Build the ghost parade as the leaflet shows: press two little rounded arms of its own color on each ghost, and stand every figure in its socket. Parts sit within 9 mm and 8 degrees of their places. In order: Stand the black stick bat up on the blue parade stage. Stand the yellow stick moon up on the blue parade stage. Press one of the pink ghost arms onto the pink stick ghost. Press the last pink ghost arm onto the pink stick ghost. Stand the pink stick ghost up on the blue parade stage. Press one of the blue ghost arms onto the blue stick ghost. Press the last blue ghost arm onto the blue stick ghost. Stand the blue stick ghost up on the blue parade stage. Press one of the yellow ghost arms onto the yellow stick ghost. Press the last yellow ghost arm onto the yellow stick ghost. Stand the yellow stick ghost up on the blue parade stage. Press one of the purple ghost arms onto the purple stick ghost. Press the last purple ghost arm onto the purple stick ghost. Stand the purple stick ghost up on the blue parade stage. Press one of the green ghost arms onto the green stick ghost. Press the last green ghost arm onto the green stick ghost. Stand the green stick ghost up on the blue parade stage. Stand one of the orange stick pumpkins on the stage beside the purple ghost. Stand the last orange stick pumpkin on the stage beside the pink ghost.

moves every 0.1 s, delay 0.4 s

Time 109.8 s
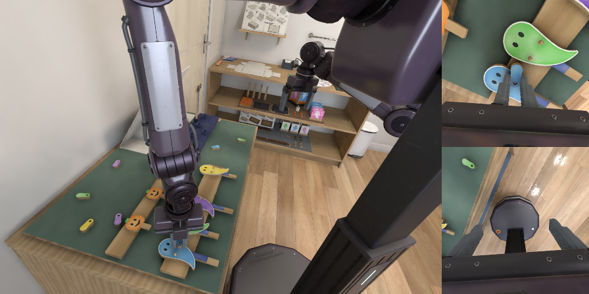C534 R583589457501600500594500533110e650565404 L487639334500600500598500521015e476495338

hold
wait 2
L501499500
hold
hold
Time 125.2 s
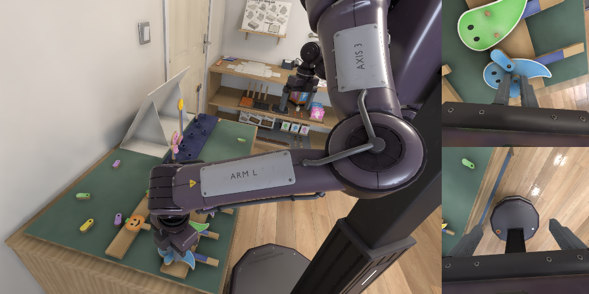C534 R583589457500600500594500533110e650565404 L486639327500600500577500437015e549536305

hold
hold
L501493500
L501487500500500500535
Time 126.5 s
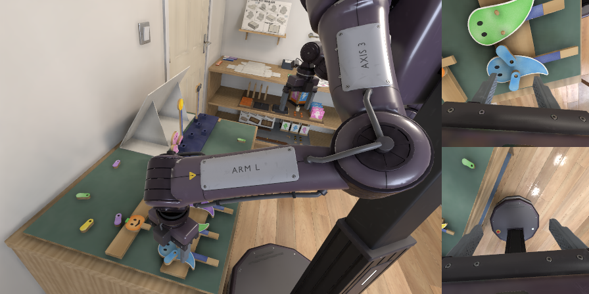C534 R583589457500600500594500533110e650565404 L485635327501600499584499446061e550536304

L498499501498483500500
L499499501498483499500e497511510
L499499501498483499500
L499499502498483499500
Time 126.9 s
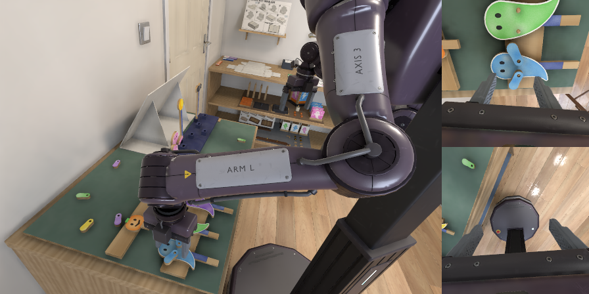C534 R583589457500600500594500533110e650565404 L484634327503600496595496470061e549539307

L499499501498483499500
L498499501498483499500
L499499501498483499500
L499499501498483500500e493504504
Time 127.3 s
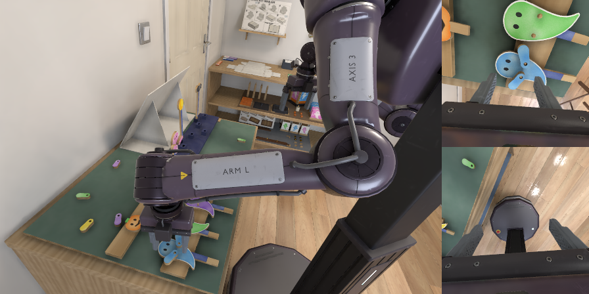C534 R583589457500600500594500533110e650565404 L483634328505600494600495496061e549543311

L498500501497483500500e490499500
L499500502498483499500e488497497
L499500502498483499500e488496497
L499500501498482499500e488496496
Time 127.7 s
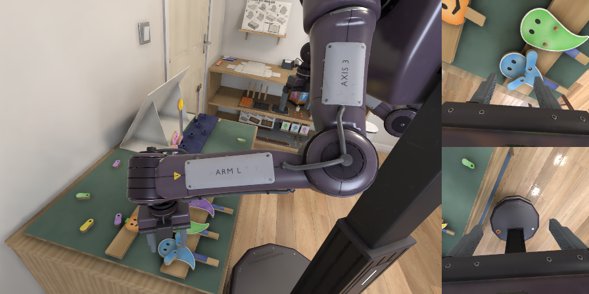C534 R583589457500600500594500533110e650565404 L482634329508599493597494523061e546546314

L499500502498482499500e488496496
L500500502498483499500e489496497
L499500501498483500500e489495497
L499500502498483500500e489495497
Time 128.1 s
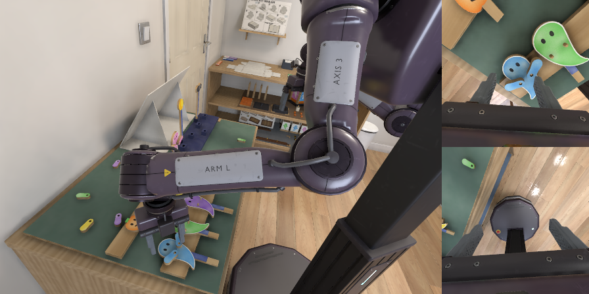C534 R583589457500600500594500533110e650565404 L481634330511599492588494548061e542546314

L499500502498483499500e488496497
L499501501499483499500e488496498
L498501501498483499500e488495498
L499501501498483499500e488495498
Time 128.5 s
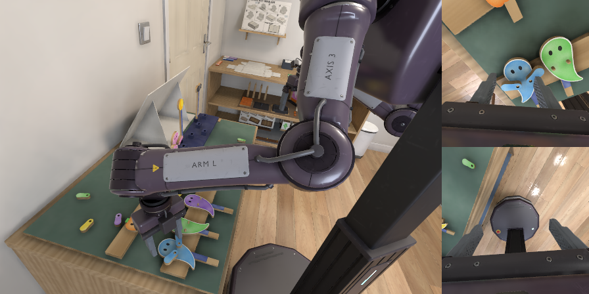C534 R583589457500600500594500533110e650565404 L480634331514599492572496570061e537544313

L499501501498483500500e489495498
L499501501498484500500e490494497
L500502501499487500500e490495498
L500502501500491500500e492496499
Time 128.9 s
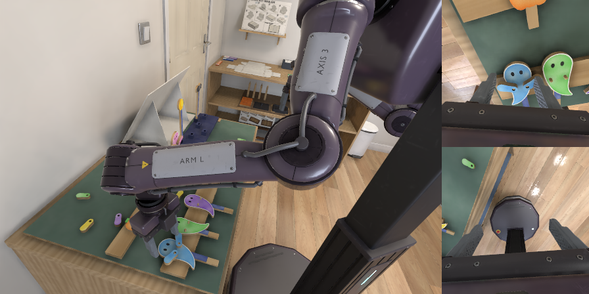C534 R583589457500600500594500533110e650565404 L479635332517598493551497586061e532542312

L501502500500495500500e494497499
L501501499500498500500e496498500
L501500499500499500500
hold
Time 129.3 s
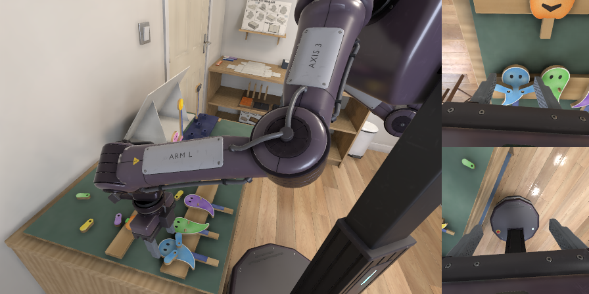C534 R583589457500600500594500533110e650565404 L478636332519598494529500596061e528539311

hold
L502499500
L502500500
L502501500e496496497
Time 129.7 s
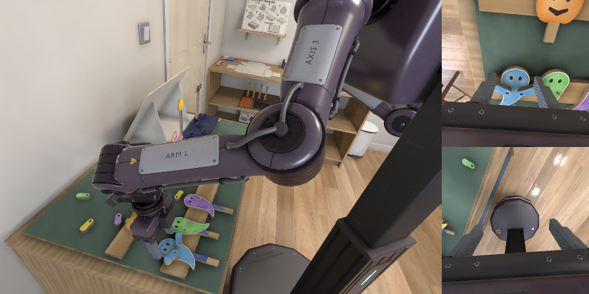C534 R583589457500600500594500533110e650565404 L478637332520598495524500597061e526538310

L502502500e494494496
L503503499e495496498
L503505499
L502505499
L503505500
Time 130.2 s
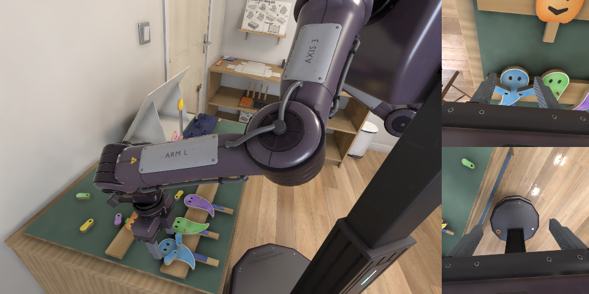C534 R583589457500600500594500533110e650565404 L478637332520598495524500597061e526538310

L503505499
L502504499
L501502500
L501501500
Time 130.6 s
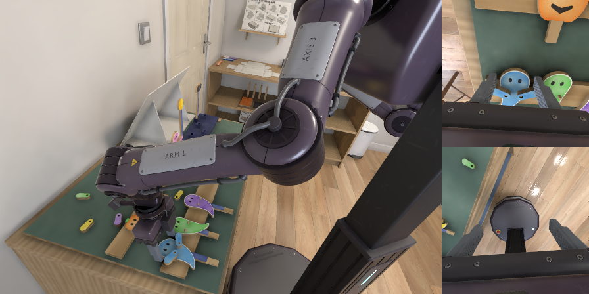C534 R583589457500600500594500533110e650565404 L479640332520598495524500597061e525537310

hold
hold
hold
L502499500500500500460
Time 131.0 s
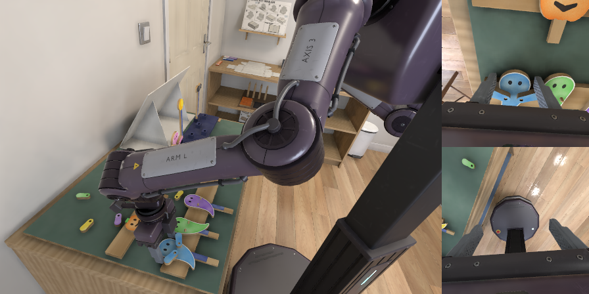C534 R583589457500600500594500533110e650565404 L479642332520598495524500597061e525538310

L502499500500500500460
L501499499500500500460
hold
L501499500500500500460
L501499500500500500490
L501499500500500500490
L501500500500500500490
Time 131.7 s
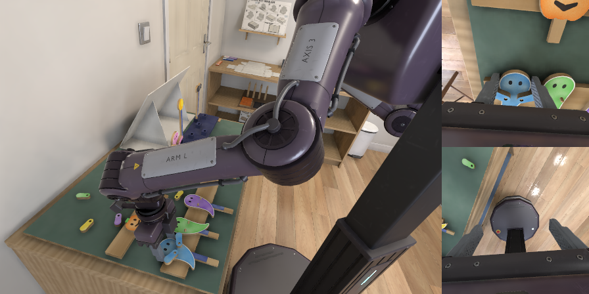C534 R583589457500600500594500533110e650565404 L479642332520598495524500597051e525538310

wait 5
L501498499
L501495499
L502491499
L502488499
L501488500500500501500
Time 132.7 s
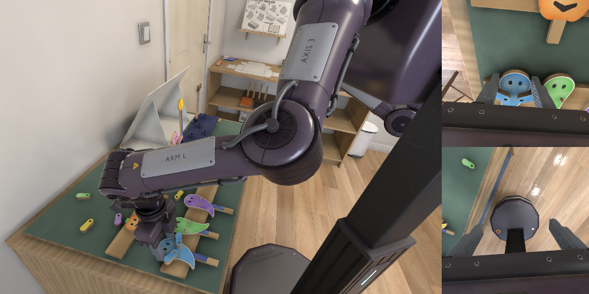C534 R583589457500600500594500533110e650565404 L479642332520598495524500597051e525538310

L501488503
L501483510501500504500
L500479518501500507500
L501477526502500510500
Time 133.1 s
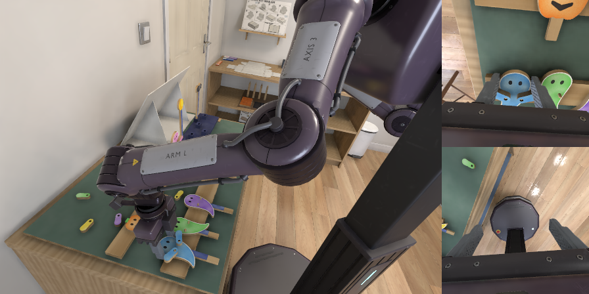C534 R583589457500600500594500533110e650565404 L479639332520598495524500597051e526537309

L500477533503500512500
L501479537503500513500
L502481538503500514500
L502480537503500515500
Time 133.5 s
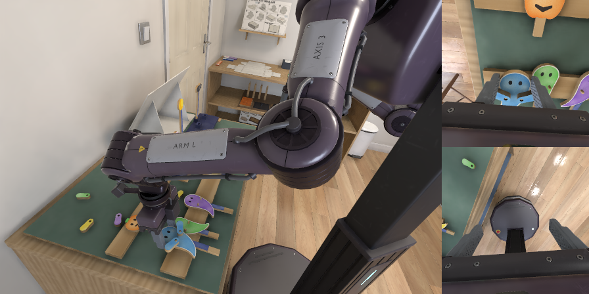C534 R583589457501600500594500533110e650565404 L479632337514599496524500597051e530535306

L503479537504500515500
L504479537504500514500
L505480537503500514500
L505482536503500514500
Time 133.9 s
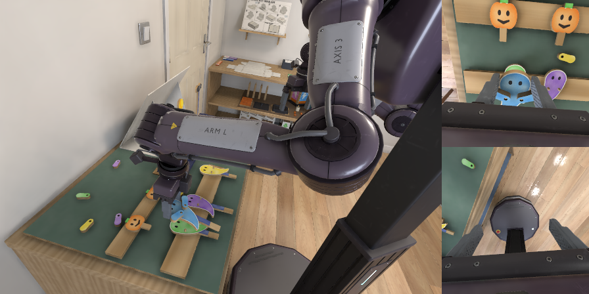C534 R583589457500600500594500533110e650565404 L480622352495600501524501597051e539536305

L505483534503500514500e499481486
L506484530503500513500
L506487527503500512500
L505488526502500511500
